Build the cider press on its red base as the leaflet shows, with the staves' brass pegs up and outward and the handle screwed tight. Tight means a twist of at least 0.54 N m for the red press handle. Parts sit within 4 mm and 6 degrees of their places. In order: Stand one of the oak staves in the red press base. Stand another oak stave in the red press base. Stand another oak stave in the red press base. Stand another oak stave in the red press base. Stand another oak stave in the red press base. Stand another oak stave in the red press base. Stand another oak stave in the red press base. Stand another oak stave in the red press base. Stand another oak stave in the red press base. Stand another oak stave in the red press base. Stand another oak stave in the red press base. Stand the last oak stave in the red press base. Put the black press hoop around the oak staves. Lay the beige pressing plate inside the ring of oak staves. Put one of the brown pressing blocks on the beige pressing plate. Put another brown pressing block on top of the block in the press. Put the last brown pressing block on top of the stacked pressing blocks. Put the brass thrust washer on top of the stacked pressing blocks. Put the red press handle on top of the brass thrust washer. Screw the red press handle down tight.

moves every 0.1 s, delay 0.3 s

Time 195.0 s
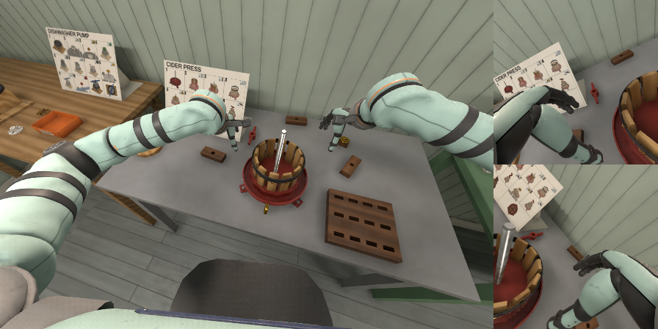C553 R558585343490599498502503600076t513495604i520583605m505583605e620551273 L482600358527596499506497400065t512500605i520423605m505423605e401571306

R533446487501492493500 L446484528501500496500m500498500
R533446486501492493500 L446484529501500496500m500499500
R533446486501492493500 L446483529502499496500
R534446486502492493500 L445484528502499496500
R533448487502492492500 L445485528501500496500t500499500
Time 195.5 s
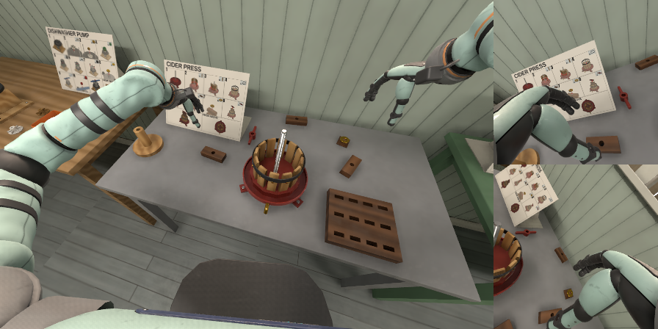C553 R576556337504600499487502599076t513495604i520583605m505583605e625535261 L452591374535594500506497400062t512498605i520424605m505424605e387565297

R530452488501493493500 L446484528501500496500
R527458489501494494500 L448484528502499496500
R520468491502496496500 L452486526502499496500
R513478493501497497500 L457487522501499497500
R507488496 L468489516501499498500
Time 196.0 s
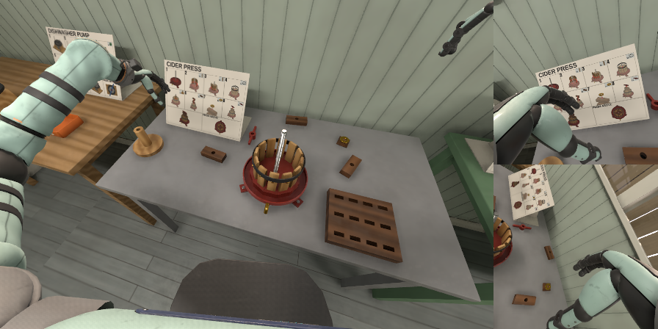C553 R594529330516599503473501596076t513495604i520583605m505583605e626526255 L423583391543590501506498400062t512498605i520424605m505424605e387561298

L480493510
L491496504
R500498498
hold
L500498499500500500500
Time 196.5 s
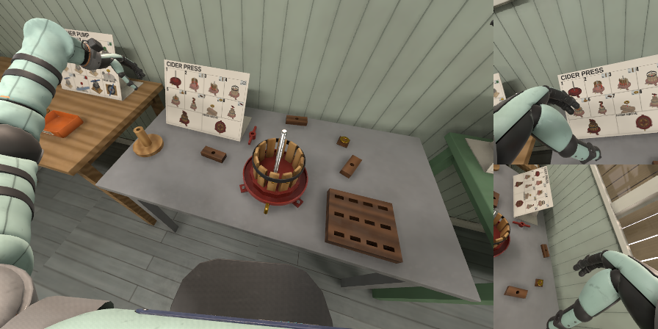C553 R599521328519598505469501595076t513495604i520583605m505583605e625524254 L405578401548588503507499400062t512498605i520424605m505424605e393555304

hold
hold
L501499498
hold
hold
